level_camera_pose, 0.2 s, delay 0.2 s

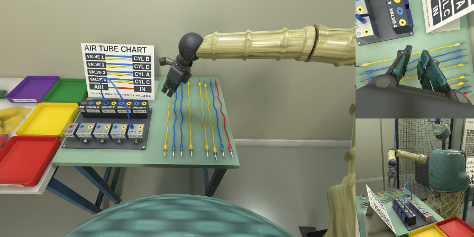R -36 465 575, -35 92 19, 48 0 87, 25. Camera 1449, 0 76 65, 100 0 0
R491616394465592519548500587025

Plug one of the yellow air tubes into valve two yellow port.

R491618398462589526558500582025
